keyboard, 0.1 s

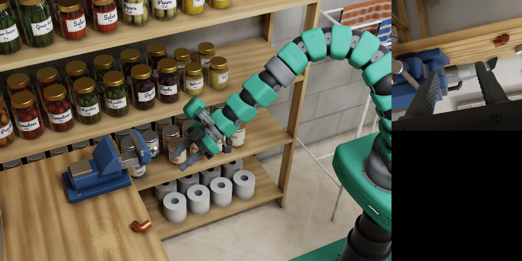R -53 1013 1023, -76 53 -37, 44 0 -90, 50. Camera 1101, 0 66 75, 100 0 0

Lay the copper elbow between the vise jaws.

> d2 f2 s12 i1 q1 l2
